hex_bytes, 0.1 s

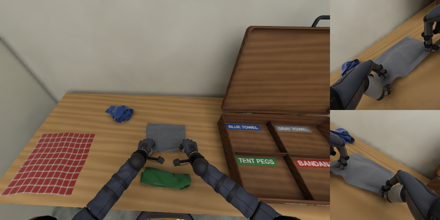R 96 744 334, -22 94 27, 0 -28 96, 0, tips 15 42 125, 23 47 125, 7 52 126, -10 43 56, -22 42 51. L -76 753 331, 12 98 16, -8 17 -98, 24, tips 15 -28 124, 23 -66 125, 6 -66 125, -10 -41 66, -21 -39 59. Base. Head 0 50. Camera 771, 0 77 64, 100 0 0

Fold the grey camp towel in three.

800800800800800800FFF8008008008008008008008008008008008008008008008047F4806800800800D4C7FF7E47FF80081980080081F800800800800800800800800800800800800
